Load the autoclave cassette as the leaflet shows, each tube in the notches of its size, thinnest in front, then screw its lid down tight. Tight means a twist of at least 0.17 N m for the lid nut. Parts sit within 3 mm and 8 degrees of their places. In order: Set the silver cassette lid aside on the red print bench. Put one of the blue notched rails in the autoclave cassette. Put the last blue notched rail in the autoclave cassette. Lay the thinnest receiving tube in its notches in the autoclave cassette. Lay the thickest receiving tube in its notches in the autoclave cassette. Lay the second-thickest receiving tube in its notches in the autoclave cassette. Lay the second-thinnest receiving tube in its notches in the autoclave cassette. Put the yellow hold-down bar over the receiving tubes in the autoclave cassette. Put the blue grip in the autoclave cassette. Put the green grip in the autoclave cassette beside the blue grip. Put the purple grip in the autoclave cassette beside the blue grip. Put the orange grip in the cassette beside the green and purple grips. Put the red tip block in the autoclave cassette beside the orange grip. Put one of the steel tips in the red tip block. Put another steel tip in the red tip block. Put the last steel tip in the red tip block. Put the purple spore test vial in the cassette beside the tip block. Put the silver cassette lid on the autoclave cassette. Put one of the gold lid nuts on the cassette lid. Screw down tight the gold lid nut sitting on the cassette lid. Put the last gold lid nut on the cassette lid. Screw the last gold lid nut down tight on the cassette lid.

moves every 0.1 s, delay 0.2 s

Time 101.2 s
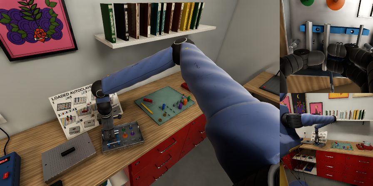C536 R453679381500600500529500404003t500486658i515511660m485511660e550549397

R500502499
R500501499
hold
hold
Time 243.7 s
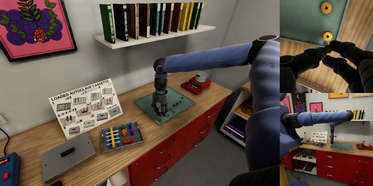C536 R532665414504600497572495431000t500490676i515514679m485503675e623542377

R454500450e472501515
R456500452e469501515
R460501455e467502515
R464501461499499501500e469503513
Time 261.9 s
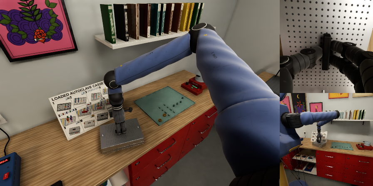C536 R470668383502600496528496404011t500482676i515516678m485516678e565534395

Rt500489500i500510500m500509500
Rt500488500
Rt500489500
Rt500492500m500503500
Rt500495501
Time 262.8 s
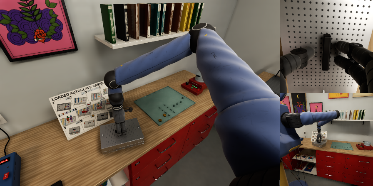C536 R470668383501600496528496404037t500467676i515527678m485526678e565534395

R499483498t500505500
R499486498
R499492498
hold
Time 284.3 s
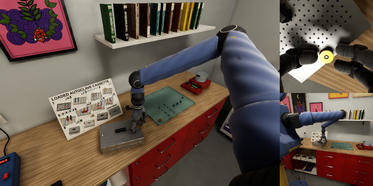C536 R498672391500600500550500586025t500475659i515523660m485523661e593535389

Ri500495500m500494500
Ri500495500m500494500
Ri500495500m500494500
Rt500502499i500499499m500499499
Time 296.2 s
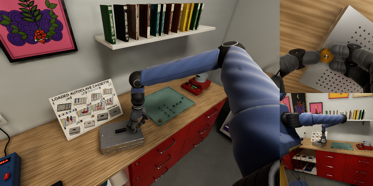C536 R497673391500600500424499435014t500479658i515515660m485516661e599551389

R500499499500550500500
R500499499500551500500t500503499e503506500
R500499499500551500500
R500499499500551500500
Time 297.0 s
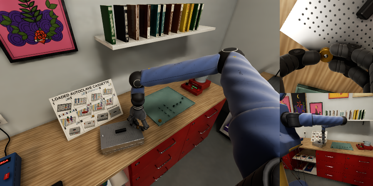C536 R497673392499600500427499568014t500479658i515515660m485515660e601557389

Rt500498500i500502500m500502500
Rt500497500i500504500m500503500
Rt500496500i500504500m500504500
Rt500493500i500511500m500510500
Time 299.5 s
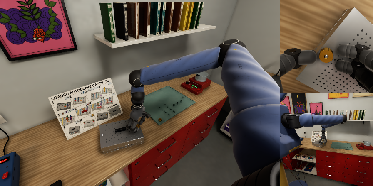C536 R497671391500600499445499417032t500472658i515527660m485527660e598548389

R499499499500449500500e496494501
R500498499501450500500
R500498499501450500500
R500500498500450500500e498495500
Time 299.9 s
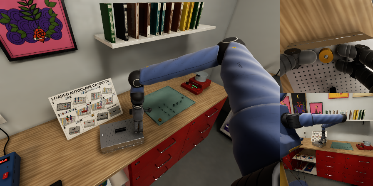C536 R497672391500600499515499401032t500472658i515527660m485527660e597546390

R499498499500450500500
R499497499500450500500
R500498498500450500500e500494499
R500498498500450500500
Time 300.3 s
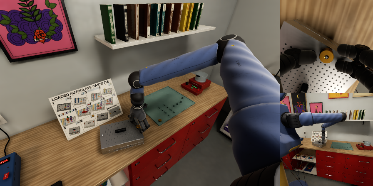C536 R497673391500600500577499436032t500472658i515527660m485527660e595544390

R500498498500450500500e498493500
R499498499500449500500
R499499499500450500500
R500500499500449500500e500494499
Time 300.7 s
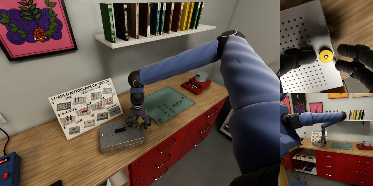C536 R497672391501600500600499504032t500472658i515527660m485527660e594540390

R500498499500450501500
R500498498500453500500
R499498498500470500500e498496500
hold
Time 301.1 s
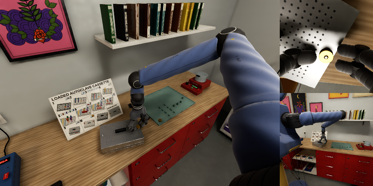C536 R498672391500600500571500570032t500472658i515527660m485527660e593537390

hold
hold
hold
R500498499t500504500i500495499m500495499
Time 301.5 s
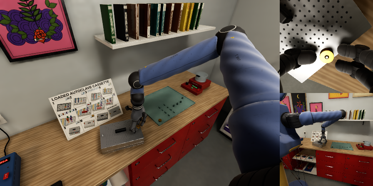C536 R497673391500600500550500586032t500472658i515527660m485527660e592536390

R500498499t500505500
Ri500495500m500495500
Rt500503500i500495500m500495500
Rt500502500i500495500m500495500
Rt500499500i500495500m500495500
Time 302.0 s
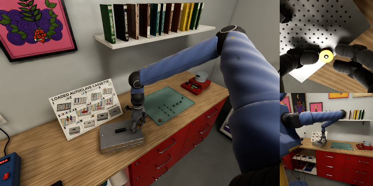C536 R497672391500600500550500586023t500477658i515522660m485522660e592536390

Rt500498500i500495500m500495500
Ri500495500m500495500
Ri500495500m500495500
Rt500504499i500498499m500498499
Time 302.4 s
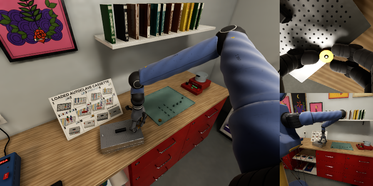C536 R498672391500600500551500586018t500476659i515516660m485516660e592536390

Rt500511495i500494496m500494496
Rt500516492i500489493m500489493
R499499498500503500500t500516491i500487492m500487492
R499499498500520500500t500517492i500485492m500484492
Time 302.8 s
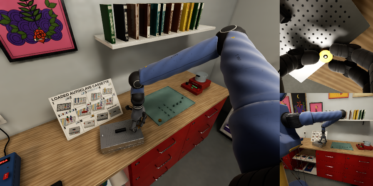C536 R497672391500600500551500586014t500478658i515515660m485515660e592536389

R500499498500538500500
R500499499500548500500m500484491e503510500
R500499499500550500500t500516491
R500499499501551500500e503508500
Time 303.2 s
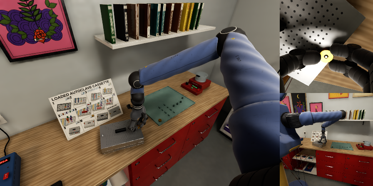C536 R497672391500600500572500569013t500480658i515515661m485515661e593537390

R500499499501550500500
R500499499500550500500
R500499499500550500500e506510499
R500499499500550500500
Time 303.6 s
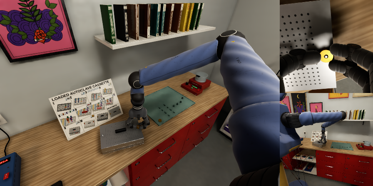C536 R498673391500600501600500504013t500480658i515515661m485515661e594541390

R500499499500550500500e505508499
R500499499500550500500
R500499499500550500500
R500500499500550500500e502508500
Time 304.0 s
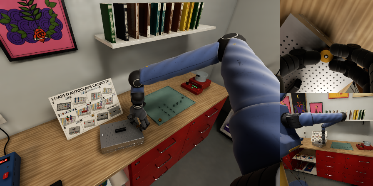C536 R498671391500600500577500436013t500479658i515515661m485515661e596543390

R500500500500550500500
R500500500500549500500
R500499500500550500500e504509499
R500499500500550500500
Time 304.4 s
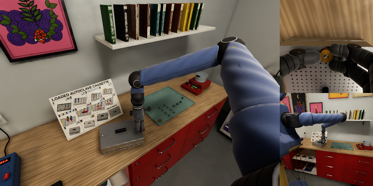C536 R497673391500600499516499401013t500480658i515515661m485515661e597547390

R500499500500550500500
R500499499500550500500e505508498
R500499499500548499500
R500499499500540499500e500501500
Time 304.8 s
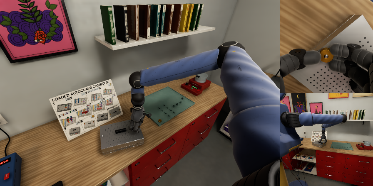C536 R497673392500600499446499416013t500480658i515515661m485515661e599551390

R499499499500534500500e498490500
R500500499501530500500
R500499499501530500500e502499499
R500499500500530500500
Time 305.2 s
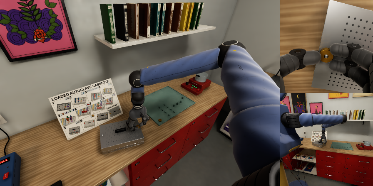C536 R497672391500600499408499461013t500480658i515515661m485515661e598548389

R500499500500529500500
R500499499500530500500
R500499499500530500500e502504500
R500499499500530500500
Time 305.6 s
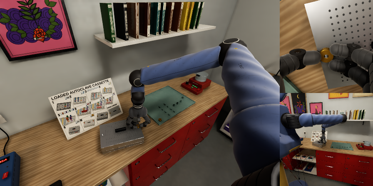C536 R497671391499600500400499504013t500480658i515515661m485515661e599548389

R500500500500530500500t500515492i500485490m500482489
R500500500500530500500
R500500500500527500500e502505499
R500500500500516500500
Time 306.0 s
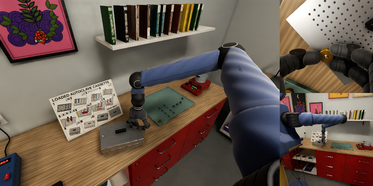C536 R497673391499600500411499545013t500480658i515514661m485516661e599552389

R500499499500491500500
hold
hold
Rm500484490
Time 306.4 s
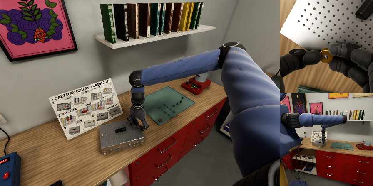C536 R497672392499600500420499560013t500479658i515514661m485515661e599551389

hold
R500498499500500500500
hold
hold
hold
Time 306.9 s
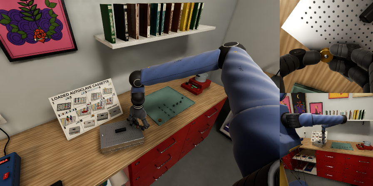C536 R497672391499600500418499557013t500480658i515514661m485515661e599551389

Rt500510496i500491495m500490494
Rt500502499i500498499m500498499
Rt500499500i500501500m500501500
Rt500497500i500503500m500503500
R499499499t500496500i500504500m500504500
Rt500493501i500509500m500508500
Rt500495500i500509499m500508499
Rt500498500i500506499
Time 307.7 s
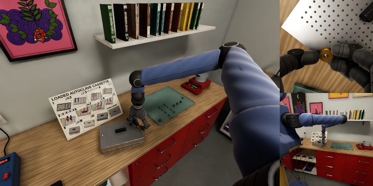C536 R497672392499600500417499557020t500476658i515518661m485518662e599551389

hold
Rt500501500
R500499498
R500500498500499499500e497496501
R500501498t500505500i500495500m500494499e497494501
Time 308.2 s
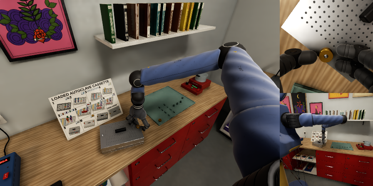C536 R497672391499600500417499556030t500473658i515525660m485525661e599551389

Re499497500
Rt500504500i500495500m500494500
R500497499501500500500t500503500i500495500m500495500
Rt500498500i500495500m500495500
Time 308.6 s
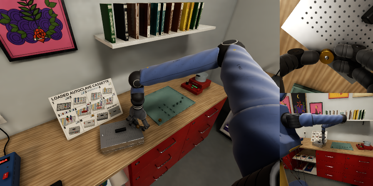C536 R498672391500600500417500555021t500477658i515521660m485521660e598549389

Rt500497500i500495500m500495500
Ri500495500m500499500
Rt500502499i500499499m500499499
Rt500510496i500495496m500494496
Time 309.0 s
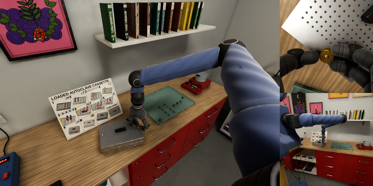C536 R497671391500600500417500555018t500476659i515516660m485516661e598548389

Rt500516493i500490494m500489494
Rt500514493i500489494m500487493
hold
R500499499500501500500
R500499499500505500500i500488494
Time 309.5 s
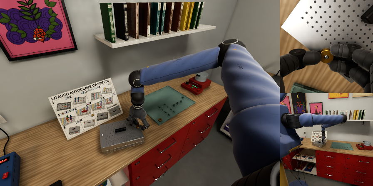C536 R497671391500600500417500555013t500480658i515515660m485516660e598548389

R500499499500508500500t500514492i500488493m500486492
R499499499500510500500i500488493m500485492
R499499499500509500500i500488493
R499499499500507500500
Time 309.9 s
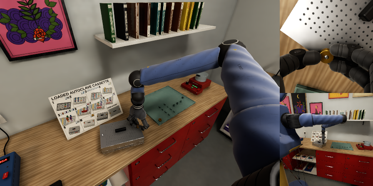C536 R497671391500600500421500561013t500480657i515514660m485517660e598549389

R500499499500499500500
R500499499
hold
hold
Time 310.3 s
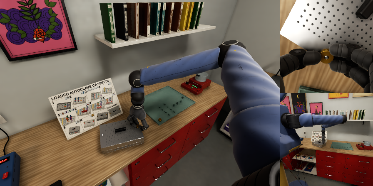C536 R497671391499600500423499564013t500480658i515514660m485517661e598549389

hold
R500499499500504500500
R500499499500508499500
R500499499500510499500
R500499499500510500500m500483490
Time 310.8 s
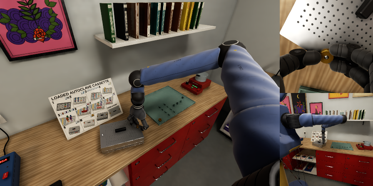C536 R497671391500600500426500567013t500480658i515514660m485517661e599550389

R500499500500510500500
R500499500500510500500
Ri500492494
hold
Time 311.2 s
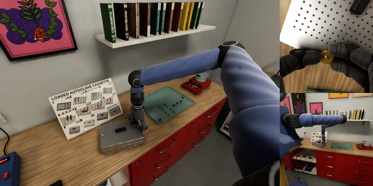C536 R497671391500600500435500576012t500480658i515512659m485518661e598550390

hold
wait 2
R501499500500505500500
R501499500500509500500
R500499500500510500500e504501499
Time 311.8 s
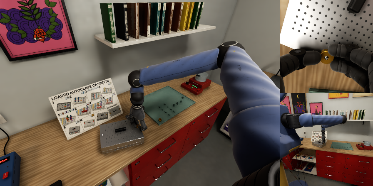C536 R497671391500600500438500579012t500480658i515512659m485518661e598551390

R500499500500510501500i500493496m500482489
R500498500500510501500
R500498500500510500500
R500498500500507500500
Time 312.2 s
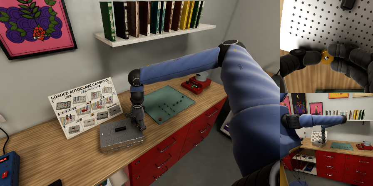C536 R497670391500600500449500586011t500480657i515510659m485518661e598549390

Ri500496497m500481488
hold
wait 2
R500499499500500500500
hold
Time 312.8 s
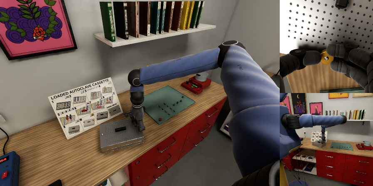C536 R497670391500600500456500590011t500480657i515509658m485518661e598550390

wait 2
Rt500508496i500498499m500488493
Rt500501499i500499500m500498499
Rt500499500i500501500m500501500
R501499499500501500500t500497500i500503500m500503500
Rt500496500i500504500m500504500
Rt500494501i500510501m500506500
Rt500494501i500517502m500506500
R500498499t500497501i500519502m500504499
Ri500508501
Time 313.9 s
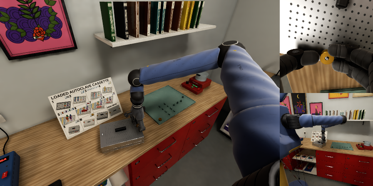C536 R497670391500600500456500590019t500476657i515513658m485522661e598550390

Ri500501500
hold
hold
R499496499
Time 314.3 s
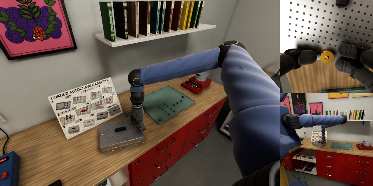C536 R497670391500600500456500590032t500473658i515528660m485526660e598550389

R500490499e499486499
R500484499e501477498
R499480499e500480498
R499481498e502490498
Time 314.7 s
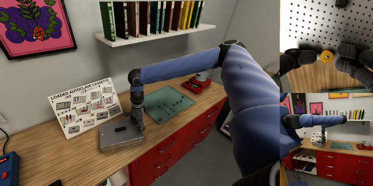C536 R497669391500600500456500590031t500473658i515527660m485526660e598548389

R499485499e504492498
R500491499e504497498
hold
hold
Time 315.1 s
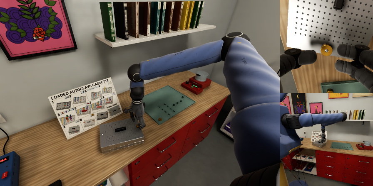C536 R497662391500600500456500590031t500473658i515527660m485526660e598541389

hold
Rt500499502i500501502m500501502
Rt500488511i500512511m500512511
Rt500467519i500534519m500534519
Rt500448516i500551516m500552516
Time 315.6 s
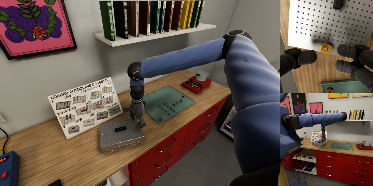C536 R497660391500600500456500590032t500472659i515527660m485526660e598540388

Rt500452506i500544506m500544506
Ri500525500
Rt500487497i500514497m500514497
Ri500507499
